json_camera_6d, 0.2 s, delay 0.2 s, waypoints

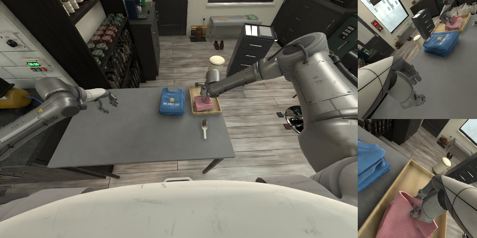R 172 -147 863, -1 73 69, 4 -69 73, 3, tips 16 35 135, 28 54 136, 4 55 137, -11 52 131. L -361 -59 630, 0 54 84, -46 75 -48, 35, tips 14 -26 134, 25 -77 135, 6 -77 136, -11 -77 131. Base. Camera 684, 0 -54 -84
{"right": {"position": [0.172, -0.147, 0.863], "rotation": [-0.999, -0.034, 0.017, 0.036, -0.686, 0.727], "gripper": 0.003, "thumb": [0.016, 0.035, 0.135], "index": [0.028, 0.054, 0.136], "middle": [0.004, 0.055, 0.137], "ring": [-0.011, 0.052, 0.131]}, "left": {"position": [-0.361, -0.059, 0.630], "rotation": [0.889, 0.384, -0.251, -0.459, 0.748, -0.480], "gripper": 0.035, "thumb": [0.014, -0.026, 0.134], "index": [0.025, -0.077, 0.135], "middle": [0.006, -0.077, 0.136], "ring": [-0.011, -0.077, 0.131]}, "base": [0.000, 0.000, 0.000]}

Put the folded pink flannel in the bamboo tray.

{"right": {"position": [0.173, -0.147, 0.868], "rotation": [-0.996, -0.074, 0.044, 0.083, -0.687, 0.722], "gripper": 0.000, "thumb": [0.020, 0.068, 0.121], "index": [0.021, 0.037, 0.128], "middle": [0.006, 0.043, 0.131], "ring": [-0.011, 0.052, 0.131]}, "left": {"position": [-0.360, -0.060, 0.631], "rotation": [0.888, 0.384, -0.251, -0.459, 0.748, -0.480], "gripper": 0.035, "thumb": [0.014, -0.024, 0.134], "index": [0.025, -0.077, 0.135], "middle": [0.006, -0.077, 0.136], "ring": [-0.011, -0.077, 0.131]}, "base": [0.000, 0.000, 0.000]}
